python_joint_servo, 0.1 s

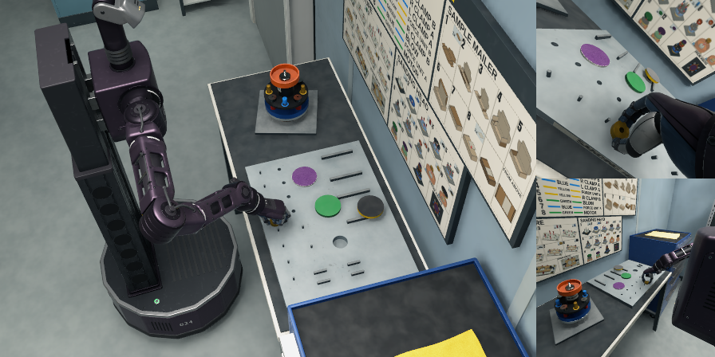R joints 94 97 -131 129 -154 40 -113, 347 -347 38, 0 1 -100, 100 -6 0, 23, tips 13 21 104, 20 57 106, 5 56 105, -8 34 53, -18 33 48. Torso joints 592. Base. Camera 131 -1399 1577, 12 61 -78, 96 -28 -7
arm.servo_j([1.643, 1.693, -2.281, 2.244, -2.681, 0.693, -1.978])
arm.gripper.move(0.023)
arm.move_thumb(0.013, 0.021, 0.104)
arm.move_index(0.020, 0.057, 0.106)
arm.move_middle(0.005, 0.056, 0.105)
arm.move_ring(-0.008, 0.034, 0.053)
arm.move_little(-0.018, 0.033, 0.048)
torso.move(0.592)
base.move(0.000, 0.000, 0.000)

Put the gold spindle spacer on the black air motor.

arm.servo_j([1.643, 1.710, -2.250, 2.260, -2.639, 0.709, -2.020])
arm.gripper.move(0.007)
arm.move_thumb(0.013, 0.029, 0.103)
arm.move_index(0.020, 0.052, 0.105)
arm.move_middle(0.005, 0.052, 0.104)
arm.move_ring(-0.008, 0.034, 0.051)
arm.move_little(-0.018, 0.033, 0.046)
